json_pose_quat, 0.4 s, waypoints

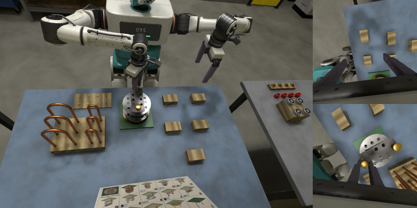R 368 -23 195, 0 0 -100, 82 -58 0, 25. L 330 308 281, 0 0 -100, 100 4 0, 128. Base. Camera 898 -77 872, -52 18 -84, 11 98 15
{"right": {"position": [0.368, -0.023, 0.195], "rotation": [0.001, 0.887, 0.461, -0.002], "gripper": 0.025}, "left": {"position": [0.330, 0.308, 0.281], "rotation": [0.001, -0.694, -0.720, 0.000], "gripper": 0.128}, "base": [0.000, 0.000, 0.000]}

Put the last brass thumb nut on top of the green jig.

{"right": {"position": [0.368, -0.023, 0.190], "rotation": [0.001, 0.888, 0.460, -0.001], "gripper": 0.015}}
